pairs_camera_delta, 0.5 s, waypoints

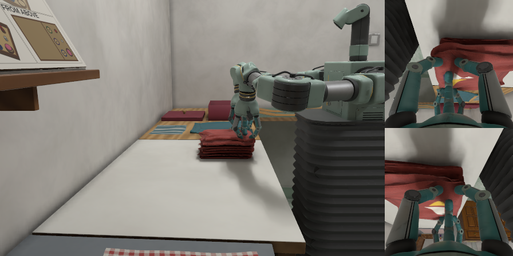R 210 1 1387, 1 100 -7, 85 -5 -52, 27, tips 0 -22 146, 19 11 146, -19 11 146. L 204 26 1260, 3 90 44, -88 23 -41, 27, tips 0 21 146, 19 -11 146, -19 -11 147. Base. Camera 368, -2 -98 -20

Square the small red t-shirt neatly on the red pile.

R: position x=+0 y=+7 z=+1 rotation rx=+0.4 ry=+0.5 rz=+0.3 grip=+4 thumb thumb_x=+0 thumb_y=-2 thumb_z=+1 index index_x=+3 index_y=+1 index_z=+2 middle middle_x=+0 middle_y=+0 middle_z=+0 | L: position x=+0 y=+7 z=+2 rotation rx=+0.4 ry=-0.1 rz=+0.1 grip=+3 thumb thumb_x=+0 thumb_y=+3 thumb_z=+2 index index_x=+2 index_y=+0 index_z=+1 middle middle_x=+0 middle_y=+0 middle_z=+0 | base forward=+0 left=+0 turn_left=+0.0
